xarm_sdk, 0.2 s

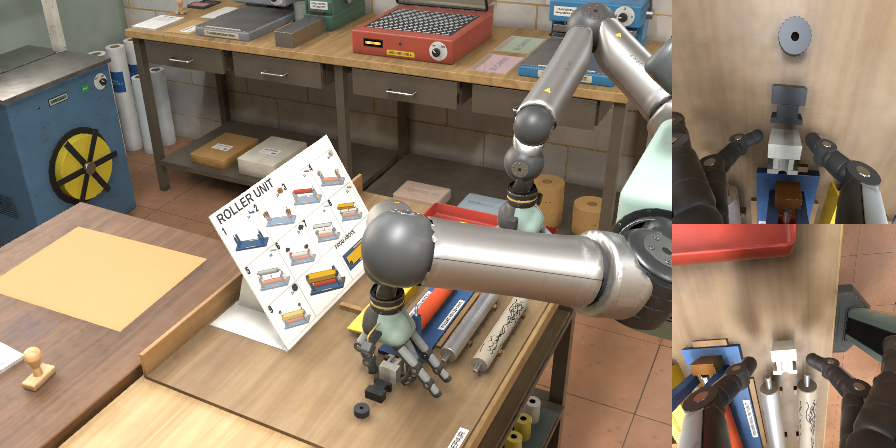R 374 -160 930, 0 0 -100, -100 -1 0, 56, tips 0 -41 146, 23 102 129, 0 33 147, -23 102 129. L 475 226 891, 0 0 -100, 100 0 0, 48, tips 0 34 145, 23 -103 129, 0 -31 147, -23 -101 130. Base. Camera -54 1201 1825, 47 -73 -49, -86 -51 -5
right.set_servo_cartesian([373.7, -159.7, 929.7, 179.7, 0.1, -89.5])
right.set_gripper_position(379)
right.move_thumb(0.0, -40.9, 145.6)
right.move_index(23.0, 102.5, 128.8)
right.move_middle(0.0, 33.0, 146.9)
right.move_ring(-23.0, 102.4, 128.9)
left.set_servo_cartesian([475.2, 225.6, 891.0, 179.9, 0.1, 89.9])
left.set_gripper_position(321)
left.move_thumb(0.0, 33.9, 145.0)
left.move_index(23.0, -103.1, 128.6)
left.move_middle(0.0, -31.4, 146.5)
left.move_ring(-23.0, -101.2, 130.5)
base.move(0.0, 0.0, 0.0)

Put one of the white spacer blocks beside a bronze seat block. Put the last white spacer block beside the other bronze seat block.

right.set_servo_cartesian([373.8, -160.0, 915.5, 179.7, 0.1, -89.5])
right.set_gripper_position(323)
right.move_thumb(0.0, -35.0, 144.1)
right.move_index(23.0, 101.4, 129.8)
right.move_middle(0.0, 21.0, 143.9)
right.move_ring(-23.0, 102.1, 129.2)
left.set_servo_cartesian([475.3, 225.5, 891.0, 179.9, 0.1, 89.9])
left.set_gripper_position(323)
left.move_thumb(0.0, 33.5, 145.0)
left.move_index(23.0, -103.3, 129.0)
left.move_middle(0.0, -31.8, 146.6)
left.move_ring(-23.0, -103.2, 129.2)
base.move(0.1, 0.0, 0.0)
